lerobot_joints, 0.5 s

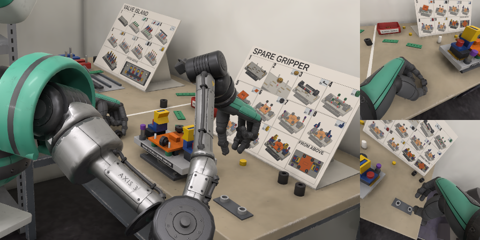R joints -16 58 52 136 55 -101 41, 364 -443 154, 0 0 -100, 87 -50 0, 19, tips 15 30 124, 24 64 125, 6 64 125, -10 40 66, -22 39 59. L joints 65 26 -58 75 91 -54 8, 575 -26 18, -34 -53 -78, -84 55 -1, 11, tips 15 -28 125, 15 -64 126, 7 -43 74, -10 -40 66, -21 -39 59. Torso joints 228. Base. Camera -583 -725 593, 85 37 -36, 42 -91 6
{"right_j1.pos": -16.0, "right_j2.pos": 58.1, "right_j3.pos": 52.5, "right_j4.pos": 135.8, "right_j5.pos": 55.4, "right_j6.pos": -101.1, "right_j7.pos": 40.9, "right_grip.pos": 20, "right_thumb_x.pos": 14.6, "right_thumb_y.pos": 29.6, "right_thumb_z.pos": 124.2, "right_index_x.pos": 24.1, "right_index_y.pos": 63.8, "right_index_z.pos": 125.2, "right_middle_x.pos": 6.3, "right_middle_y.pos": 63.8, "right_middle_z.pos": 125.3, "right_ring_x.pos": -9.7, "right_ring_y.pos": 40.2, "right_ring_z.pos": 65.7, "right_little_x.pos": -21.5, "right_little_y.pos": 38.6, "right_little_z.pos": 59.5, "left_j1.pos": 64.5, "left_j2.pos": 26.3, "left_j3.pos": -58.2, "left_j4.pos": 74.6, "left_j5.pos": 90.8, "left_j6.pos": -53.7, "left_j7.pos": 8.3, "left_grip.pos": 11, "left_thumb_x.pos": 15.2, "left_thumb_y.pos": -28.0, "left_thumb_z.pos": 124.6, "left_index_x.pos": 15.3, "left_index_y.pos": -64.5, "left_index_z.pos": 126.1, "left_middle_x.pos": 6.5, "left_middle_y.pos": -43.4, "left_middle_z.pos": 73.9, "left_ring_x.pos": -9.7, "left_ring_y.pos": -40.1, "left_ring_z.pos": 65.7, "left_little_x.pos": -21.4, "left_little_y.pos": -39.2, "left_little_z.pos": 59.5, "t1.pos": 227.7, "forward.pos": 0.0, "left.pos": 0.0, "turn_left.pos": 0.0}

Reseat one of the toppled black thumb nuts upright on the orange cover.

{"right_j1.pos": -16.0, "right_j2.pos": 58.1, "right_j3.pos": 52.5, "right_j4.pos": 135.9, "right_j5.pos": 55.4, "right_j6.pos": -101.2, "right_j7.pos": 40.9, "right_grip.pos": 20, "right_thumb_x.pos": 14.6, "right_thumb_y.pos": 29.3, "right_thumb_z.pos": 124.3, "right_index_x.pos": 24.0, "right_index_y.pos": 63.7, "right_index_z.pos": 125.2, "right_middle_x.pos": 6.2, "right_middle_y.pos": 64.5, "right_middle_z.pos": 125.2, "right_ring_x.pos": -9.7, "right_ring_y.pos": 40.2, "right_ring_z.pos": 65.5, "right_little_x.pos": -21.3, "right_little_y.pos": 38.7, "right_little_z.pos": 59.6, "left_j1.pos": 67.0, "left_j2.pos": 27.4, "left_j3.pos": -59.7, "left_j4.pos": 77.3, "left_j5.pos": 91.0, "left_j6.pos": -53.7, "left_j7.pos": 8.3, "left_grip.pos": 0, "left_thumb_x.pos": 16.2, "left_thumb_y.pos": -42.0, "left_thumb_z.pos": 120.5, "left_index_x.pos": 17.1, "left_index_y.pos": -49.3, "left_index_z.pos": 120.7, "left_middle_x.pos": 6.6, "left_middle_y.pos": -43.6, "left_middle_z.pos": 68.8, "left_ring_x.pos": -9.7, "left_ring_y.pos": -40.1, "left_ring_z.pos": 60.5, "left_little_x.pos": -20.3, "left_little_y.pos": -40.2, "left_little_z.pos": 54.7, "t1.pos": 227.5, "forward.pos": -0.1, "left.pos": -0.1, "turn_left.pos": 0.0}
